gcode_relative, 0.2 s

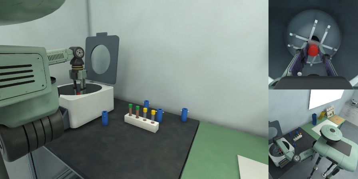R 669 291 126, -1 0 -100, -17 99 0, 32. Base. Camera 68 -323 385, 89 36 -27, 38 -92 2

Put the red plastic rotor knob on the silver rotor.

G91 G1 X-1.9 Y0.9 Z-0.1 A0.4 B-0.4 C-7.8 S0.8
